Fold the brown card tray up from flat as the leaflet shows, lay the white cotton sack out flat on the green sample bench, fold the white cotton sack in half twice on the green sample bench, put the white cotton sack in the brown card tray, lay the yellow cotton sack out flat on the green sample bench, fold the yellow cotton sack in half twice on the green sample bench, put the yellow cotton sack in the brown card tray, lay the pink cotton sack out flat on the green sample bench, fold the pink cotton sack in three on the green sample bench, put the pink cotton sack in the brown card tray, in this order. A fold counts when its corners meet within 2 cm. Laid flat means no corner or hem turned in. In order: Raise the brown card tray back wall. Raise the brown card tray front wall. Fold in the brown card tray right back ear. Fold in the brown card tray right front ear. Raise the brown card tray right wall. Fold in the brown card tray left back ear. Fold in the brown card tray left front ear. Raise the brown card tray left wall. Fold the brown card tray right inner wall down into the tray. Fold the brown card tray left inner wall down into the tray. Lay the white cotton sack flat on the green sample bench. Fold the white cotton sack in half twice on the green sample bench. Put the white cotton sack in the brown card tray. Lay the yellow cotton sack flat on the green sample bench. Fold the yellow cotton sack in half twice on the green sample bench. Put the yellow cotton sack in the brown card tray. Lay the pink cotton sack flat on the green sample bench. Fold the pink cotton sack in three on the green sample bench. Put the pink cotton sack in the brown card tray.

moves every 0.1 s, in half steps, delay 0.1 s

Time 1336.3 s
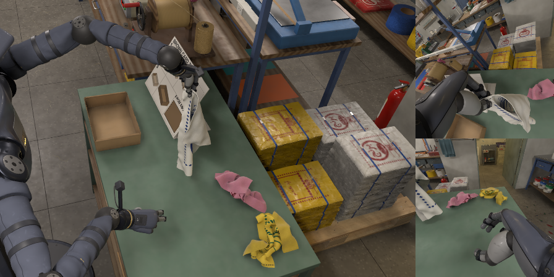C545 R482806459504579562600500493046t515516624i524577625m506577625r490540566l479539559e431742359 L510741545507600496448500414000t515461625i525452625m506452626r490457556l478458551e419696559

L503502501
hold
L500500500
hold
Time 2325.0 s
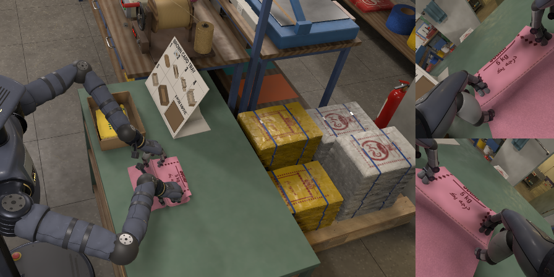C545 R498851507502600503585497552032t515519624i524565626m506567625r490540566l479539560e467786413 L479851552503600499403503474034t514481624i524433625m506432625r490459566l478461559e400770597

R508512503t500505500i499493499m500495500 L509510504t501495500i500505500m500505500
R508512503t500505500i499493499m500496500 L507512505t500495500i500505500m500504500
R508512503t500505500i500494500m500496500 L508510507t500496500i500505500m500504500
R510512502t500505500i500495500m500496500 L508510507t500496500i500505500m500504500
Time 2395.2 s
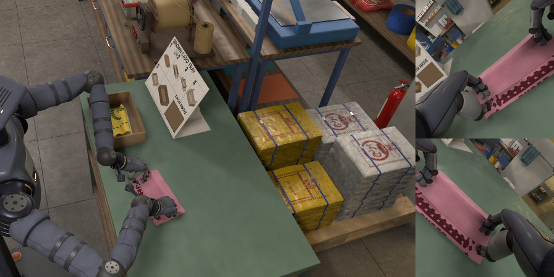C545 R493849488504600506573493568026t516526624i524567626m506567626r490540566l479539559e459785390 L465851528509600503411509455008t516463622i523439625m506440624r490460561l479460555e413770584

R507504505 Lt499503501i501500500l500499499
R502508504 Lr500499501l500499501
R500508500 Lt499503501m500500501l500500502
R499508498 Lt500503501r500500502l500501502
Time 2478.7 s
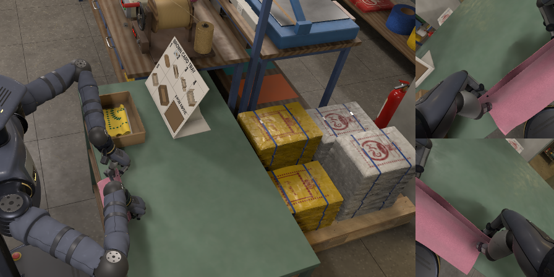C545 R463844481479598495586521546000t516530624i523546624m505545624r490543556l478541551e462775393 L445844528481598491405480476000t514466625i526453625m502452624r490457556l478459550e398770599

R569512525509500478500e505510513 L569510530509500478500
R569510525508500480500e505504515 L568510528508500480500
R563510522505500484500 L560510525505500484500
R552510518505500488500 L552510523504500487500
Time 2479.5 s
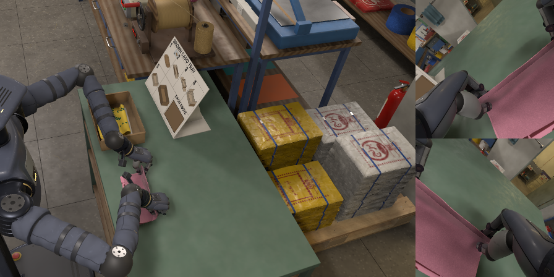C545 R487847490501600503588498547000t516530624i523546624m505545625r490543556l478541551e464779398 L469848538503600499403503476000t514466625i526453625m502452624r490457556l478459551e401774597

hold
hold
hold
Rm500491495 Lt503475491i494510496m503509495
Rt500509498i501504501m501505500r500499502l500499501 Lt502489497i498497501m504497500r499501502l501500501
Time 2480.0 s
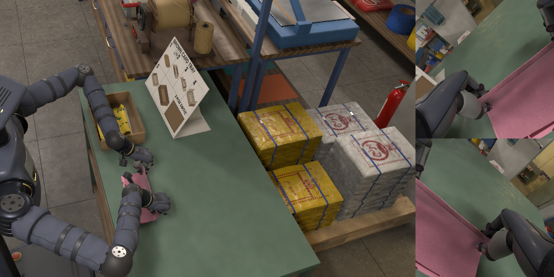C545 R488847490501600503588497547000t516530624i523546624m505545625r490543556l478541551e464779398 L469847538504600499403503476000t514466625i526453625m503452625r490457556l478459551e401774597

Rt499484503i504531505m502533504r500499504l501499503 Lt501518502i502474504m502474504r500501504l501501503
Rt499466501i502545503m501550501r500497507l501498507 Lt500538500i501456502m500457501r500503507l501502507
Rt499464500i501543500m500541500r500498507l500499504 Lt500541500i500455499m500456499r500502508l500502505
Ri498525498m500524497r500499505 Lt500525498i498473497r500501505
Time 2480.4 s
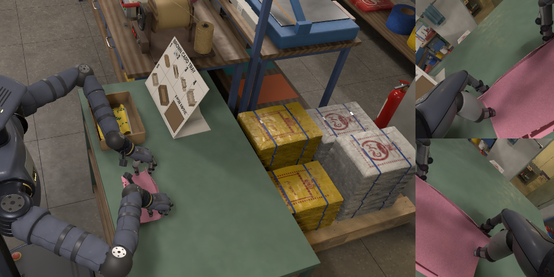C545 R488848490501600503588497547057t515509626i526577630m507585628r490541562l479540556e464779398 L469848538503600499403503476054t515490627i527423630m506419628r490459561l479460555e401774597

Ri499517496m500509498r500500502l500500502 Li498485496r500500502l500500502
Ri499513497r500500502 Li499492497r500500501
Ri500511497 Lr500500501l501500502
Rl500500501 Li500495498
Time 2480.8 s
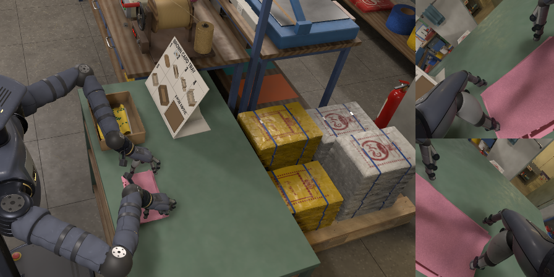C545 R488848490501600503588497547089t515495624i524597627m506599625r490540566l478539558e464779398 L469848538503600499403503476087t515505625i524406628m507401625r490460565l478461558e401774597

Li500495498
Li500495498l500500501
Rl501500501 Li500495498
hold
R501498502
R501496502499500503500 L503498501498500501500
R503496501 L503496501499500503500
R503496501499500503500 L503494501499500503500
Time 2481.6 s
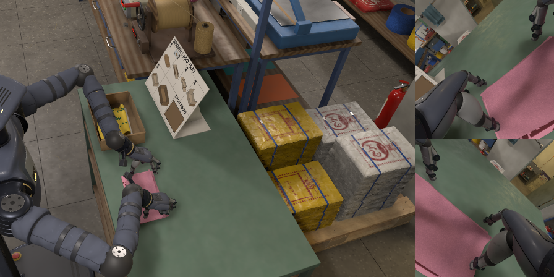C545 R488847490501600503588498547089t515494624i523598627m506600625r490540566l479539560e464779398 L469848538503600498403503476088t515506625i523405627m507401625r490460566l479461560e401774597

R503496501499500503500 L503496501499500503500
L501496502499498503500
R501498502 L501498502
hold
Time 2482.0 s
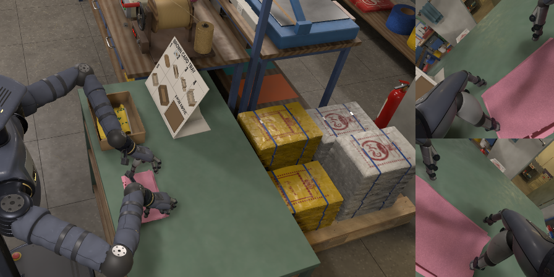C545 R488847490499600502588500547089t515494624i523598627m506600625r490540566l479539560e464778399 L470847538501600498403501476088t515506625i523405627m507401625r490460566l479461560e401773597

R500498500
hold
hold
R503484501499500503500 L503484501499502503500
R504468500498500505500 L502466504498502505500
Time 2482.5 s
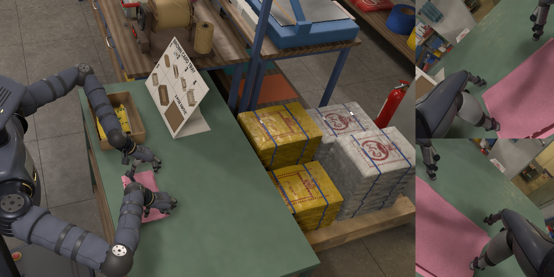C545 R488846490499600502588500547089t515494624i523598627m506600625r490540566l479539560e464778399 L470847538500600498403500475088t515506625i523405627m507401625r490460566l479461560e401773597

R499452489496496509500 L490450507497504508500
R490444476495490512500e492456475 L476444510497508511500e475458517
R481444463495486512500 L462444513496514513500e464454523
R475450455493484513500 L452450516496516513500e455462527
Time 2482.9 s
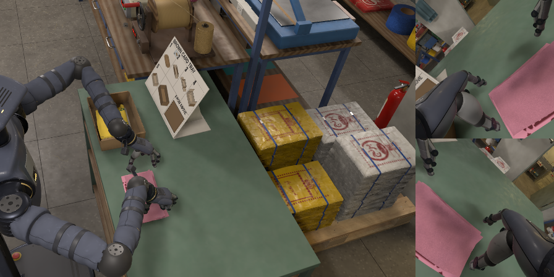C545 R488837488493600499586506550089t515494624i523598627m506600625r490540566l479539560e463772396 L468837540495600496402494479088t515506625i523405627m507400625r490460566l479461560e398766599

R478460462495486512500 L457462513497514511500
R485472474496490509500 L469474509497510508500
R493488486 L485486505498506505500
hold
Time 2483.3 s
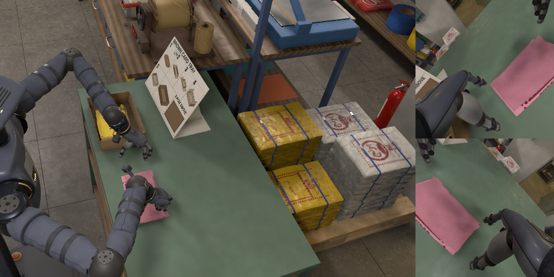C545 R483828479485599494580515558089t515494624i523598627m506600625r490540566l479539560e459766388 L458828543486599494402486489088t515506625i523405627m507400625r490460566l479461560e390760604

R500500500
hold
R499502503t500504500i500502499m500496500 L502502499t500496500m500504500
R509514513504504494500t500512500i500495499m500488500 L515514495502496495500t500489500i501503498m500512500
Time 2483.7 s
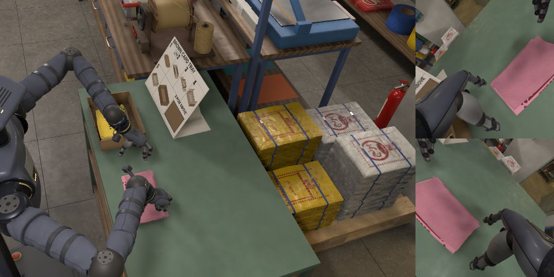C545 R483828479485599494580516558089t515495624i523598627m506599625r490540566l479539560e459766388 L458828543486599494402485490088t515505625i523405627m507401625r490460566l479461560e389760604

R520530526507508487500t500512500m500488500 L534530492504492487500t500489500m500512500
R532548540509512482500t500511500i500496498m500488500 L554548486507486478500t500490500m500512500
R539558550511514477500t500511500i500494499m500488500 L565558482507484474500t500490500i500507499m500512500
R532558544511512478500t500509500i500490500m500495500 L554558483507488478500t500490500i500511500m500505500
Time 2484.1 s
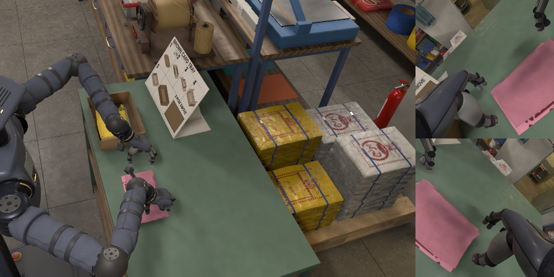C545 R488836486495600500585504553065t515508625i523592626m506585625r490540566l479539560e462770392 L467836540497600497402497482066t515493625i524408625m507415625r490460566l479461560e395764601

R519550528508508485500t500503500i500489500m500495500e508528516 L535550489505492484500i500512500m500505500e530536476
R509540513t500502500i500491500e504526516 L515542495t500498500i500505500e515526490
R502534504t500502500i500496500m500497500e502524508 L504534498t500502500m500501500e504522494
R500528500t500504500m500498500 L498528501t500491499i499505500m500505499r500500499l500500499e503520496
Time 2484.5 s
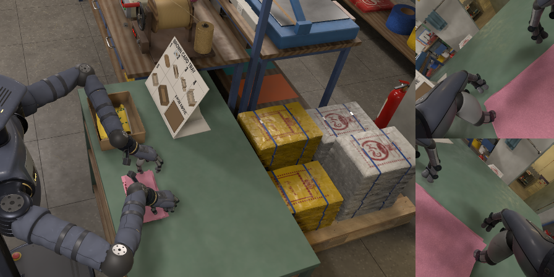C545 R492845492504600504587495549050t515514625i523580626m506579625r490540566l479539560e464777399 L474845538507600500403506478049t515485625i524420626m506421625r490460566l479461560e402772596

R500518500t501516497i500492499m500491498r500500498l500500498 L500518500t500498500i500503500m500501500r500500501l501500500e500510500
R498510501t501505499i500496499m500497499r500500499l500500499 L500510500t500487498i499507499m500507499r500500499l500500499e500504500
Rt500496500i501500500m500502500r500500501l500500501 Lt500503500i500499500m500498501r500500501l500500501
Ri500504500r500500501l500500501 Lt500504500m500498500
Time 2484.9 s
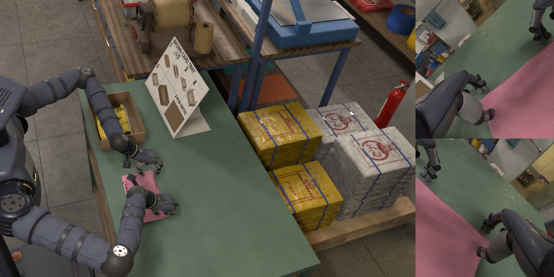C545 R492849492504600504587495549034t516524623i523574625m506573624r490540565l479539559e464780399 L474850539507600500403507478037t515477624i523425625m506426625r490460566l479461559e402775595

R500500500
Ri500501500 Lt500504500
hold
Rt500505500i500497500m500496500 Lt500496500i500504500m500504500
R496500497i500495500 L496500500i500505500
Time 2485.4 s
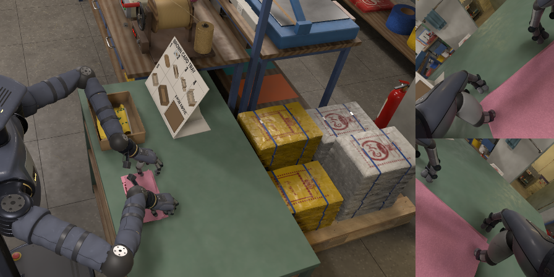C545 R492849492504600504587494549046t515517624i524577625m506577625r490540566l479539560e464780400 L474850539507600500403507478046t515483624i523423626m507423625r490460567l478461560e402775595

R494500496t500505500m500496500 L493500499t500495500i500505500m500505500
R492500497t500504500i500496500m500496500 L492500497t500496500i500505500m500505500
R492498497t500503500i500496500m500496500 L494500496t500496500i500505500m500504500
R494498496t500503500i500496500m500496500 L494500496t500497500i500506500m500504500
